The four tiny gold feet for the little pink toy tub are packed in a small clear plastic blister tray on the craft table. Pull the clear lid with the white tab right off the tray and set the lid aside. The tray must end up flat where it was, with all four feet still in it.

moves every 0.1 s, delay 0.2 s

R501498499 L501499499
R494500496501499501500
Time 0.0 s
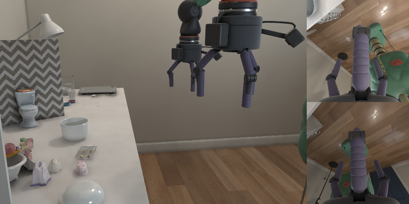C514 R527553489500600500486500599102e586427501 L534536381500600500486500599102e598421356

R483502490501498504500
R468505482502496506500
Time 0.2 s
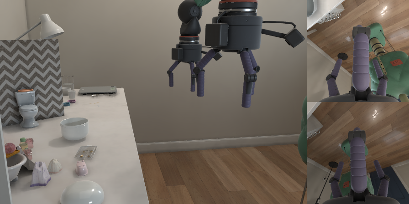C514 R527553489500600500486500599102e586427501 L534536381500600500486500599102e598421356

R456507476503494509500
R448509471504492510500
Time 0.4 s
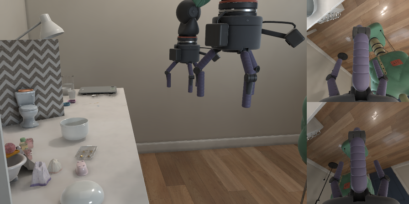C514 R524553488498600501484499599102e584428500 L534536381500600500486500599102e598421356

R445510470504492511500
R444511470504492512500
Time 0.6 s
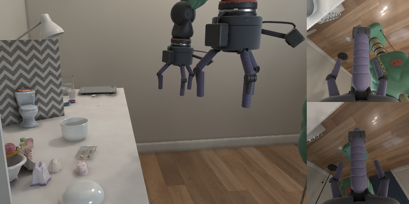C514 R515555483493600502481496598102e580430498 L534536381500600500486500599102e598421356

R444511471504492512500
R444513472504492512500
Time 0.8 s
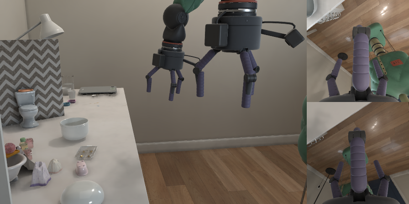C514 R506557478487599504476493597102e575434494 L534536381500600500486500599102e598421356

R443514473503492512500
R444516473503492512500
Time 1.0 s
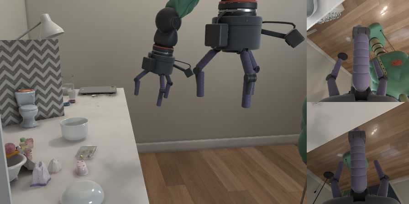C514 R496560473480598506472488595102e570438490 L534536381500600500486500599102e598421356

R444517474503492512500
R445519475504492512500
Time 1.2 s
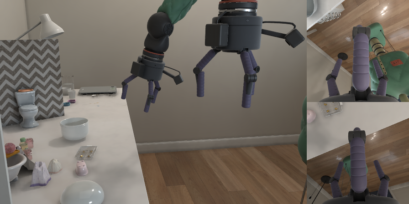C514 R486562469474596507469485594102e565443486 L534536381500600500486500599102e598421356

R444521477504493512500
R445524479504493512500
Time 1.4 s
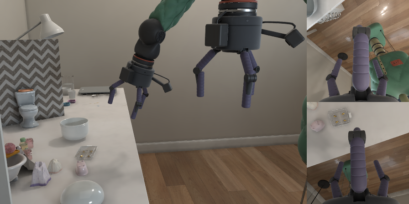C514 R476566464467594507465481592102e560449483 L534536381500600500486500599102e598421356

R446527481504492512500
R452528484504492511500
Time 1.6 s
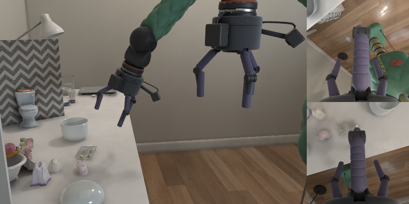C514 R466570460461592508463476590102e555456479 L534536381500600500486500599102e598421356

R459527489503493510500
R470522494502495509500
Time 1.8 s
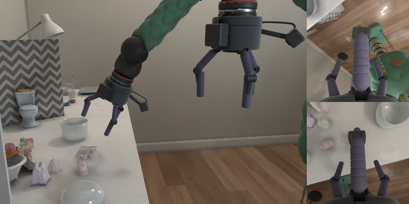C514 R457575457455589508460472587102e551465475 L534536381500600500486500599102e598421356

R479518497502496507500
R488511499
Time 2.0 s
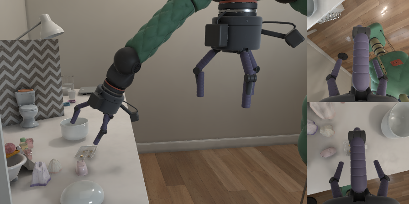C514 R450580455450586508458468585102e548473472 L534536381500600500486500599102e598421356

R494505500
L501498500
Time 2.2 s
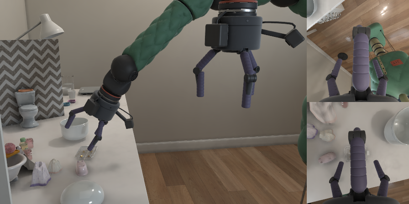C514 R446583454447584508458466584102e547479471 L534536381500600500486500599102e599421356

hold
R502498501500500501500
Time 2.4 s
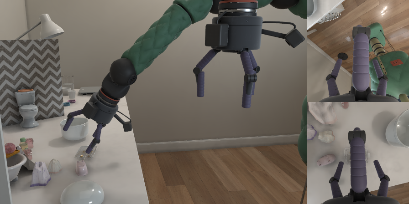C514 R445585454446584508458465584102e546481470 L534536381500600500486500599102e599421356

hold
hold
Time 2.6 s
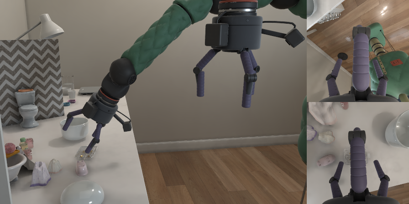C514 R445585454446584508458465584102e546481470 L534536381500600500486500599102e599421356

R500499500
R495503498
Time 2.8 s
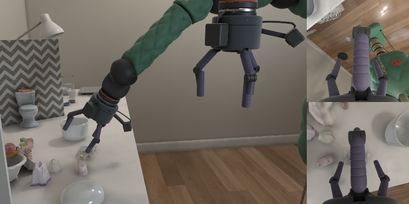C514 R445584454445583508458465584102e546481470 L534536381500600500486500599102e599421356

R490507496
R491511496499500500500
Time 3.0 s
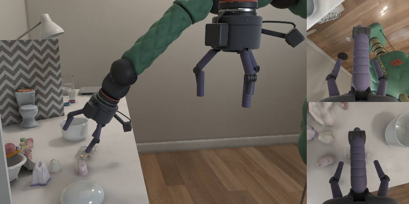C514 R445585454445583508458465584102e546481470 L534536381500600500486500599102e598421356

R495511498
R500508501
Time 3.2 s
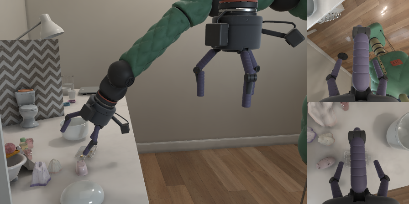C514 R443586454446584508458465584102e545484469 L534536381500600500486500599102e598421356

R501503503
R501500503499500500500
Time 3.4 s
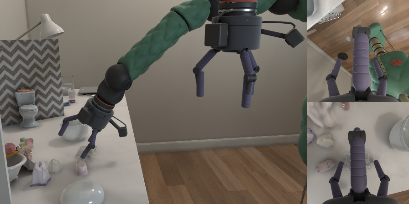C514 R442589453446584507458466584102e545487468 L534536381500600500486500599102e598421356

R501500503497500500500
R502501502496500500500
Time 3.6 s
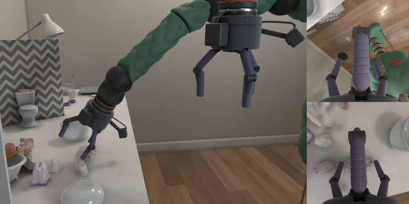C514 R441589454445583507458466584102e545488469 L534536381500600500486500599102e599421356

R502501502496500500500
R502500501497500500500
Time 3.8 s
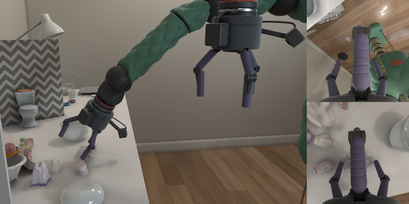C514 R441590455446584505458467585102e544488469 L534536381500600500486500599102e599421356

hold
hold
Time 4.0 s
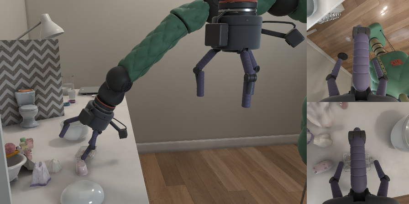C514 R441590455446584503458469585102e544488470 L534536381500600500486500599102e599421356

hold
hold
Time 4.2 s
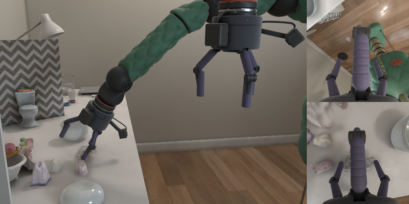C514 R441591455446584503458470586102e544488471 L534536381500600500486500599102e599421356

hold
R502497499
R503496499
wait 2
